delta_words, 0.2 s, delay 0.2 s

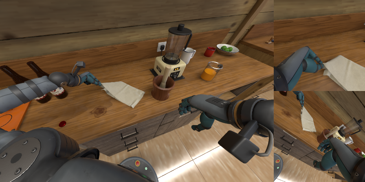R 179 303 132, 0 100 0, -34 0 94, 44, tips 15 18 124, 21 76 125, 4 76 125, -12 77 122, -27 79 109. L -240 407 412, 53 83 18, 37 -3 -93, 0, tips 15 -39 125, 16 -52 126, 6 -45 63, -10 -43 56, -22 -42 51. Camera 489, 0 76 65, 100 0 0

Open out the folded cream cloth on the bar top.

R right 0 open 1t500500500m500500500r500500500l500500500 L right 11 up 38 near 3 cw 6 tipleft 4t501485495i502514495m500500500r500500500l500500500
